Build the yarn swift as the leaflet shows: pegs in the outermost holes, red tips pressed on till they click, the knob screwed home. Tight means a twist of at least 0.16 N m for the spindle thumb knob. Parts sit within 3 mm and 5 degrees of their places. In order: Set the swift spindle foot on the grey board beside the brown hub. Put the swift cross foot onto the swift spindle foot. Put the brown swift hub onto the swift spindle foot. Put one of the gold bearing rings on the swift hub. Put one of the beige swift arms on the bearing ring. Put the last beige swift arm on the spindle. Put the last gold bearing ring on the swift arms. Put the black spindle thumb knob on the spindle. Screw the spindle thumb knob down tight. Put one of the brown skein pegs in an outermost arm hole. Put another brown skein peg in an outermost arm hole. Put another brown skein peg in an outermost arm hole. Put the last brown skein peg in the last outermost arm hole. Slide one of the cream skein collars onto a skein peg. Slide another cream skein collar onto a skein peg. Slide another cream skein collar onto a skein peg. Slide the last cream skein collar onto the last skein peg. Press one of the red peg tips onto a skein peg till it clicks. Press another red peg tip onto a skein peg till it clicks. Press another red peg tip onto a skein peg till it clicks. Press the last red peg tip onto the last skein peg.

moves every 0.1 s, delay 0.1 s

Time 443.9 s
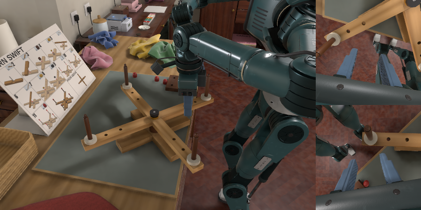C537 R534620462529591472431499427044e545572547 L521615397510600499510500599042e558554336

R468526546507480509500 L512513535503469480500e474498515
R467526546506480509500 L515514536506469480500e482504512
R467526546505480510500 L516513536508470481500
R467526545504480510500 L518512537511470482500
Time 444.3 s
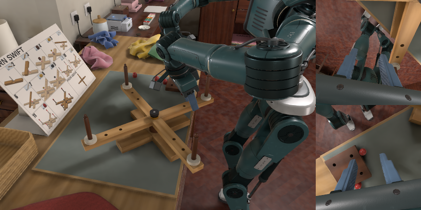C537 R521632482523597489456500410044e547572552 L527621412537592514465500594042e546552343

R467526544503480510500e507501512 L519512537513469483500
R467526544502480511500e508502513 L519512536514469485500
R467525543501481511500e508502513 L518511535515470487500
R472521536501484509500 L515509530514474490500
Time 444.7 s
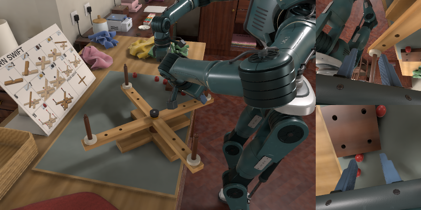C537 R507643501510599498484500401044e550573557 L535626428545576547427500569042e546557343

R479516528501488507500 L511506522512480493500
R489509514500493504500 L505503512507489497500
R496503505500497502500 L502501504503496499500
hold
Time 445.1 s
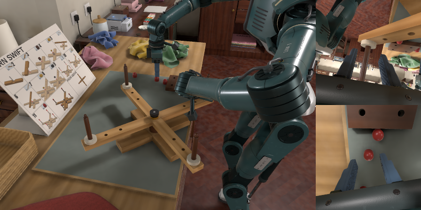C537 R498650513500600500503500400044e552574561 L540629438536562570411501545042e550562340

hold
hold
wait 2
L501500500
hold
